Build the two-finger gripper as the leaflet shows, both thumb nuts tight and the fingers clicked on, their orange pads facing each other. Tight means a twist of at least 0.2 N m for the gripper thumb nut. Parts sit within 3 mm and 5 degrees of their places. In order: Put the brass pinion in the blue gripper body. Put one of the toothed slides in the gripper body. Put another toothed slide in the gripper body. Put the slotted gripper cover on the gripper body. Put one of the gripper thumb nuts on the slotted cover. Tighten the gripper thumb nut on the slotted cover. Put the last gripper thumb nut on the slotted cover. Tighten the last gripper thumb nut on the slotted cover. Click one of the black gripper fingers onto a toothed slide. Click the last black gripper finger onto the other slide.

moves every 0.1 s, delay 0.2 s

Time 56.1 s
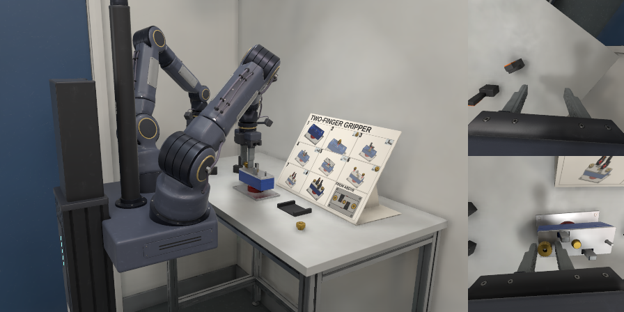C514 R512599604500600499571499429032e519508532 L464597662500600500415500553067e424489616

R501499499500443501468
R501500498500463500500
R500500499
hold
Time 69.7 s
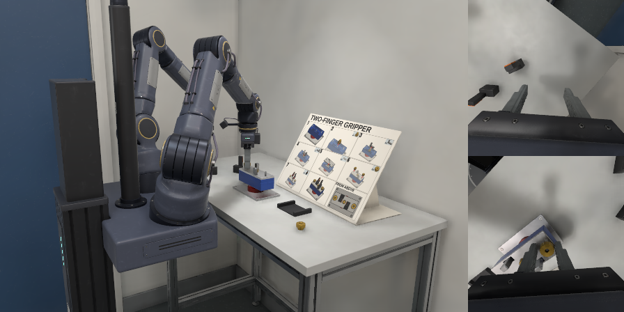C514 R512599602501600500482500598032e486500542 L464597662500600500415500553067e424489616

R500499499500439500500
R500499498500439500500
R500499498500438500500
R499499499500438500500
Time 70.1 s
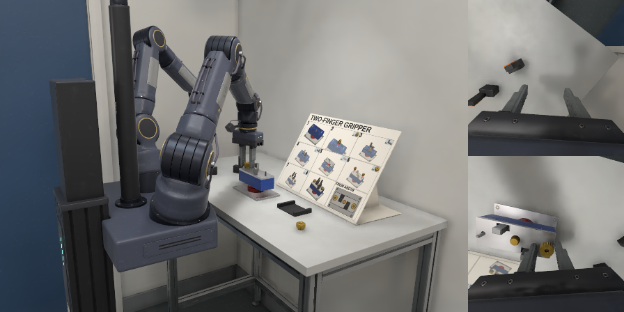C514 R513599602501600501413500549032e494499539 L464597662500600500415500553067e424489616

R500500499500439500500
R500500499500439500500
R500499498500439500500
R499499498500438500500
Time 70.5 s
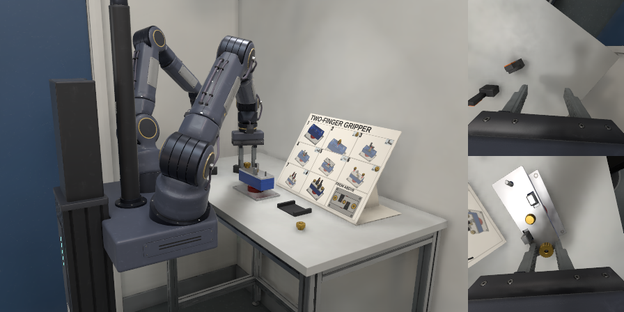C514 R513599603500600501407500464032e503501536 L464597662500600500415500553067e424489616

R499499498500439500500
R499500499500438500500
R500500499500438500500
R500499499500438500500
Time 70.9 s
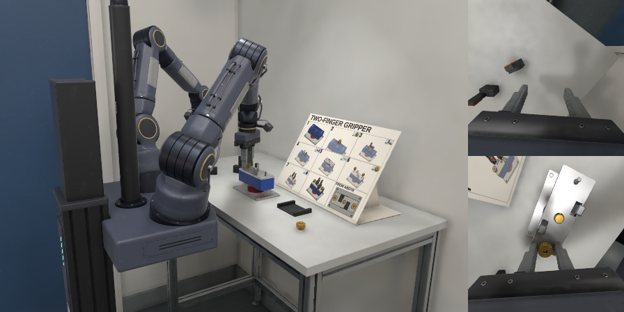C514 R513599604499600500468500405032e511504534 L464597662500600500415500553067e424489616

R500499498500439500500
R499500499500440500500
R499501498500440500500
R500500499500439500500
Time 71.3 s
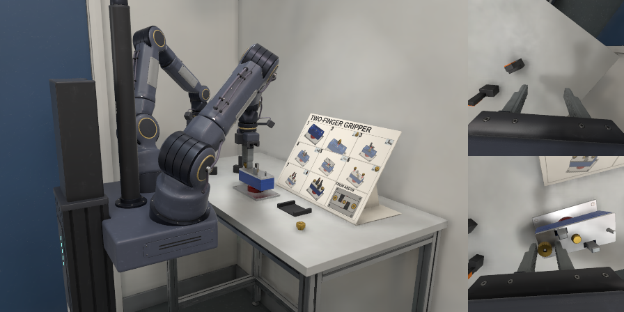C514 R512599604500600499553499415032e518508532 L464597662500600500415500553067e424489616

R500499498500438500500
R500499499500443501468
R500499499500464500500
R500499499501486500500
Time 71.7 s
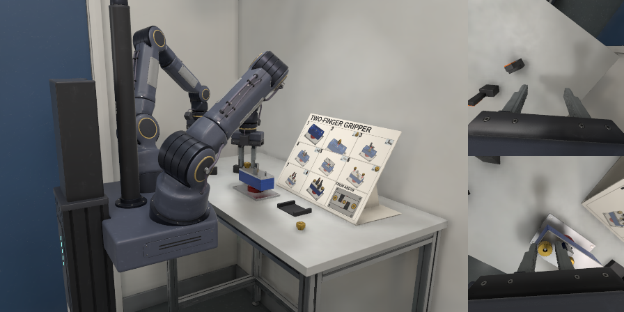C514 R511599604500600499599500486032e524513531 L464597662500600500415500553067e424489616

hold
hold
hold
R500499498500504500500
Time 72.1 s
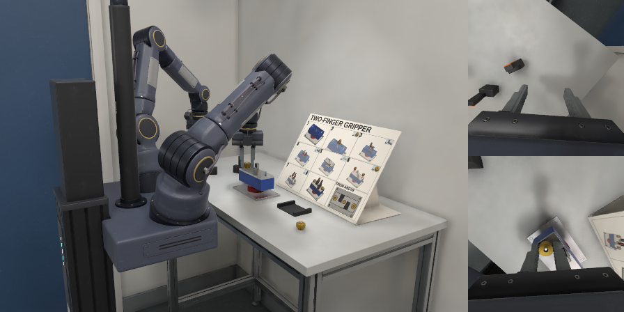C514 R511599604500600499600500498025e525514530 L464597662500600500415500553067e424489616

R500499498500523500500
R500499498500544500500
R500499498500555500500
R501499498500558500500
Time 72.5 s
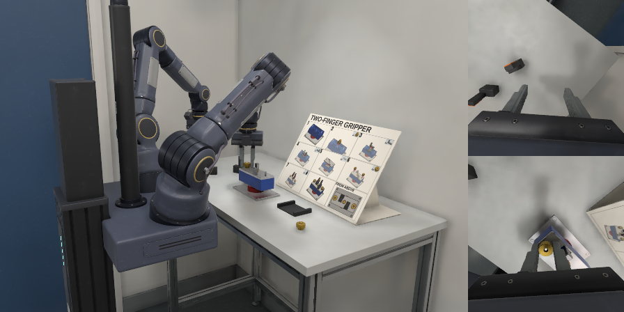C514 R511599604500600499595500468025e523512531 L464597662500600500415500553067e424489616

R501500498500560500500
R501500498500559500500
R502500498500559500500e481490505
R502500498500559500500
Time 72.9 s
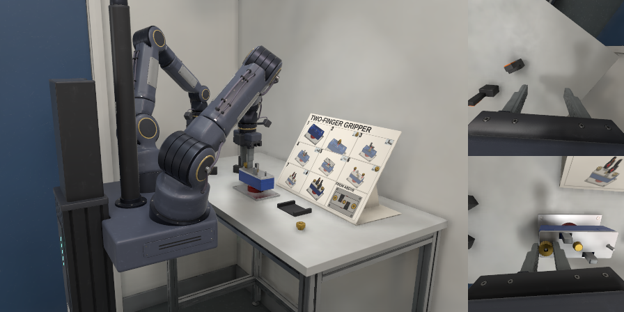C514 R512599604499600500541500409025e517507532 L464597662500600500415500553067e424489616

R502500497499558500500
R502500497499558500500
R502500497499559499500
R502500497499558499500
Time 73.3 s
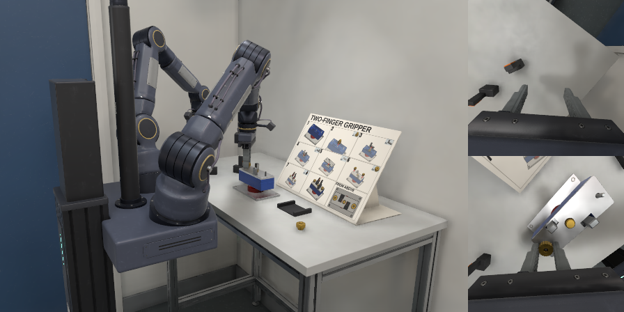C514 R512599604498600501461500408025e510504534 L464597662500600500415500553067e424489616

R502500496499559500500
R502500496499558500500
R501500496499559500500
R501500496499559500500
